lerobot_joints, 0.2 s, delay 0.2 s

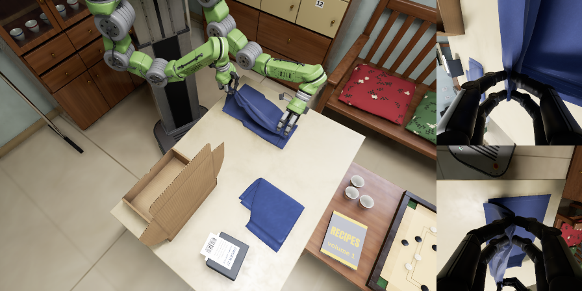R joints -50 -16 66 77 122 158 53, 319 150 138, -1 25 -97, -40 89 23, 1, tips 18 -2 146, 18 15 146, -18 10 146, -18 -7 146. L joints 25 15 36 53 89 -128 -36, 604 252 79, 26 -62 -74, -29 68 -67, 0, tips 18 6 146, 18 -10 146, -18 -8 147, -18 9 146. Torso joints 658. Base. Camera 1013 -285 995, -46 24 -86, 49 87 -2
{"right_j1.pos": -49.8, "right_j2.pos": -15.7, "right_j3.pos": 66.4, "right_j4.pos": 77.2, "right_j5.pos": 122.1, "right_j6.pos": 157.9, "right_j7.pos": 53.2, "right_grip.pos": 1, "right_thumb_x.pos": 17.5, "right_thumb_y.pos": -2.5, "right_thumb_z.pos": 146.2, "right_index_x.pos": 18.4, "right_index_y.pos": 14.5, "right_index_z.pos": 146.0, "right_middle_x.pos": -18.4, "right_middle_y.pos": 10.4, "right_middle_z.pos": 146.5, "right_ring_x.pos": -18.4, "right_ring_y.pos": -6.8, "right_ring_z.pos": 146.3, "left_j1.pos": 24.6, "left_j2.pos": 15.5, "left_j3.pos": 36.0, "left_j4.pos": 52.9, "left_j5.pos": 89.0, "left_j6.pos": -127.5, "left_j7.pos": -36.2, "left_grip.pos": 0, "left_thumb_x.pos": 18.4, "left_thumb_y.pos": 5.9, "left_thumb_z.pos": 146.2, "left_index_x.pos": 18.4, "left_index_y.pos": -9.7, "left_index_z.pos": 146.3, "left_middle_x.pos": -18.4, "left_middle_y.pos": -7.6, "left_middle_z.pos": 146.7, "left_ring_x.pos": -18.4, "left_ring_y.pos": 8.6, "left_ring_z.pos": 145.9, "t1.pos": 658.0, "forward.pos": 0.0, "left.pos": 0.0, "turn_left.pos": 0.0}

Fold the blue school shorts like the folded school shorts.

{"right_j1.pos": -51.6, "right_j2.pos": -8.9, "right_j3.pos": 54.0, "right_j4.pos": 82.7, "right_j5.pos": 131.0, "right_j6.pos": 152.9, "right_j7.pos": 62.5, "right_grip.pos": 0, "right_thumb_x.pos": 18.2, "right_thumb_y.pos": 23.9, "right_thumb_z.pos": 128.8, "right_index_x.pos": 18.4, "right_index_y.pos": -23.8, "right_index_z.pos": 122.3, "right_middle_x.pos": -18.4, "right_middle_y.pos": -28.3, "right_middle_z.pos": 120.9, "right_ring_x.pos": -18.4, "right_ring_y.pos": 30.6, "right_ring_z.pos": 119.9, "left_j1.pos": 27.0, "left_j2.pos": 16.5, "left_j3.pos": 34.4, "left_j4.pos": 51.1, "left_j5.pos": 91.3, "left_j6.pos": -128.1, "left_j7.pos": -39.3, "left_grip.pos": 0, "left_thumb_x.pos": 18.3, "left_thumb_y.pos": -20.9, "left_thumb_z.pos": 129.0, "left_index_x.pos": 18.4, "left_index_y.pos": 28.2, "left_index_z.pos": 120.5, "left_middle_x.pos": -18.4, "left_middle_y.pos": 30.3, "left_middle_z.pos": 119.9, "left_ring_x.pos": -18.4, "left_ring_y.pos": -28.8, "left_ring_z.pos": 120.5, "t1.pos": 658.0, "forward.pos": 0.0, "left.pos": 0.1, "turn_left.pos": 0.0}
